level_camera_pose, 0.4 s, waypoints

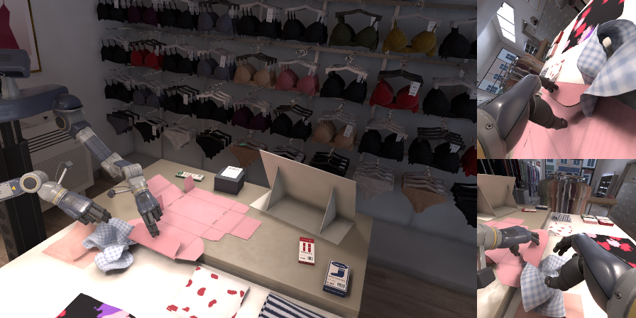R -433 701 985, 47 81 35, 79 -21 -57, 57, tips 15 11 124, 24 82 125, 6 83 125, -10 40 66, -21 39 60. L -270 790 1050, 38 91 -15, -35 29 89, 73, tips 11 -8 126, 23 -95 126, 7 -97 126, -10 -41 62, -21 -40 56. Base. Camera 820, 3 41 91, 100 -7 0
R392675496547581535579479443057t500500500i500500500m500500500r500500500l500500500 L433697512538591485465529589073t500500500i500500500m500500500r500500500l500500500 B500500500

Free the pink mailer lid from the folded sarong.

Rr499500499 L433701513535594494459521589077t504505499i500501500m500501500r500501500l500501501
